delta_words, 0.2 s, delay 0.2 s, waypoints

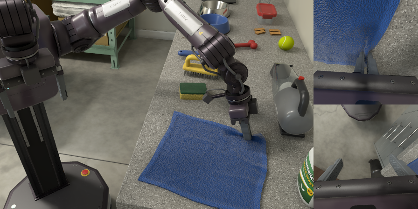R -279 416 538, 0 100 0, 83 0 55, 110. L 275 601 625, 33 92 -20, 35 8 93, 6. Camera 1527, 0 62 79, 100 -1 0

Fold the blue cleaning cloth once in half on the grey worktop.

R right 1 L left 6 up 31 near 5 tipaway 1 close 6
